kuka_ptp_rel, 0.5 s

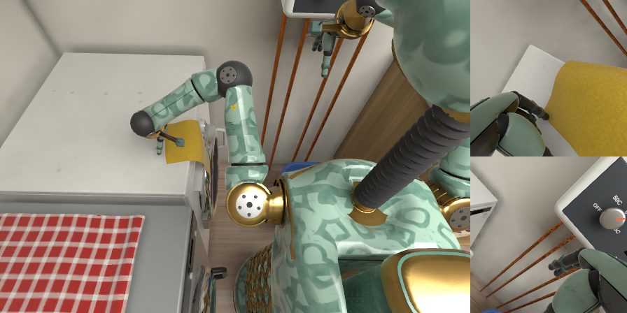R joints 148 2 75 68 114 86 -118, 395 17 1092, 0 0 -100, 100 0 0, 81, tips 13 -10 103, 18 89 104, 3 90 105. L joints 123 2 -73 115 -74 70 52, 335 426 862, 1 18 -98, -100 1 -1, 56, tips 13 10 103, 12 -80 106, 5 -37 62. Torso joints 573. Camera -115 217 1439, 56 -1 -83, 1 -100 2

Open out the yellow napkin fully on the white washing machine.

R: PTP_REL {A1 -0.02, A2 0.05, A3 -0.01, A4 0.02, A5 -0.01, A6 -0.02, A7 -0.03}
L: PTP_REL {A1 0.00, A2 -0.07, A3 0.02, A4 0.03, A5 0.01, A6 -0.03, A7 0.03}
L: GRIP(55.5)
L: SET_index({index_x 0.9, index_y -0.8, index_z -0.2})
